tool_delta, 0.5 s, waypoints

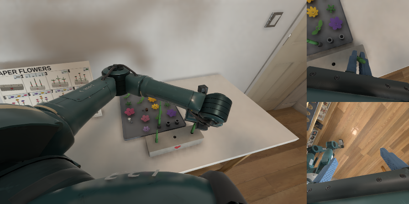R 575 208 -139, 0 100 0, 90 0 -44, 110. L 178 397 300, 12 87 48, 97 0 -26, 8. Base. Head 26 44. Camera 1356, 0 70 72, 100 0 0

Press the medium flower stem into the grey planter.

R500500500 L499502503499500500493 B500500500 E500500
